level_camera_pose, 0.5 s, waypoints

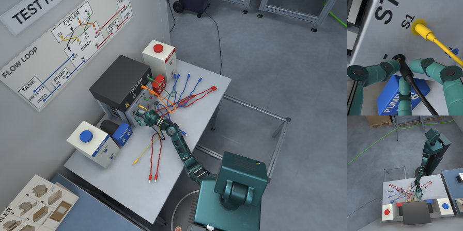R -283 1084 642, -80 39 45, 34 92 -19, 19, tips 0 -17 153, 15 9 153, -16 9 152. Base. Camera 2055, -6 86 50, 100 6 0
R429771410420539545534592481019t500500500i500500500m500500500 B500500500

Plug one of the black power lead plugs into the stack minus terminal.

R429771410420539545534592481000t500512496i485491493m514492494
